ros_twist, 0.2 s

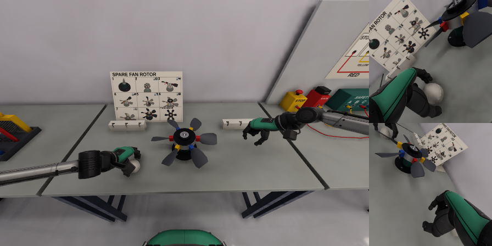R 468 -299 102, -1 0 -100, 70 71 -1, 20, tips 15 23 124, 16 71 126, 6 44 74, -10 40 66, -21 39 60. L 389 230 25, 0 0 -100, -98 17 0, 70, tips 15 -4 125, 24 -89 125, 7 -90 126, -10 -40 66, -22 -39 60. Base. Head 0 39. Camera 117 0 536, 73 0 -69, 0 -100 0

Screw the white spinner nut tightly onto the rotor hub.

right_twist: {linear: {x: 0.000, y: 0.000, z: 0.000}, angular: {x: 0.00, y: 0.00, z: 0.00}}
right_gripper: {position: 0.020}
right_thumb: {thumb_x: 0.000, thumb_y: 0.000, thumb_z: 0.000}
right_index: {index_x: 0.000, index_y: 0.000, index_z: 0.000}
right_middle: {middle_x: 0.000, middle_y: 0.000, middle_z: 0.000}
right_ring: {ring_x: 0.000, ring_y: 0.000, ring_z: 0.000}
right_little: {little_x: 0.000, little_y: 0.000, little_z: 0.000}
left_twist: {linear: {x: -0.005, y: 0.000, z: -0.020}, angular: {x: 0.00, y: 0.00, z: 0.00}}
left_gripper: {position: 0.071}
left_thumb: {thumb_x: 0.000, thumb_y: 0.000, thumb_z: 0.000}
left_index: {index_x: 0.000, index_y: 0.000, index_z: 0.000}
left_middle: {middle_x: 0.000, middle_y: 0.000, middle_z: 0.000}
left_ring: {ring_x: 0.000, ring_y: 0.000, ring_z: 0.000}
left_little: {little_x: 0.000, little_y: 0.000, little_z: 0.000}
cmd_vel: {linear: {x: 0.000, y: 0.000}, angular: {z: 0.00}}
head: {pan: 0.00, tilt: 0.00}
